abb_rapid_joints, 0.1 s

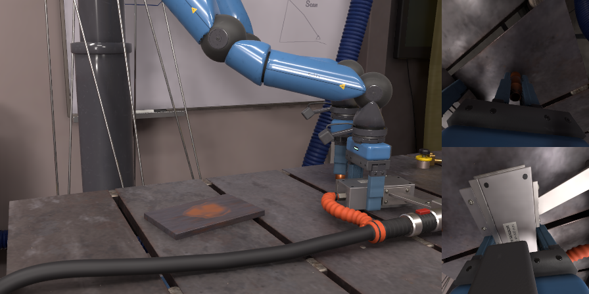R joints -9 34 45 0 -78 -24, 612 -135 13, 0 0 -100, 54 -84 0, 70. L joints -23 25 62 0 -88 23, 544 21 31, 0 0 -100, 0 100 0, 22. Torso joints 713. Camera 665 -1094 333, -36 91 -23, 93 37 1
T_ROB_R: MoveAbsJ [-8.5,33.9,44.6,0.2,-78.3,-24.1], vmax, fine, tool0;
T_ROB_R: g_MoveTo 70.4;
T_ROB_L: MoveAbsJ [-22.8,25.2,62.5,0.0,-87.8,22.8], vmax, fine, tool0;
T_ROB_L: g_MoveTo 22.5;
Set_torso [712.7];

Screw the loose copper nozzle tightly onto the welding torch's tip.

T_ROB_R: MoveAbsJ [-8.5,32.0,49.8,0.2,-81.5,-24.0], vmax, fine, tool0;
T_ROB_R: g_MoveTo 60.4;
T_ROB_L: MoveAbsJ [-22.1,24.0,68.4,2.1,-92.2,21.7], vmax, fine, tool0;
T_ROB_L: g_MoveTo 0.0;
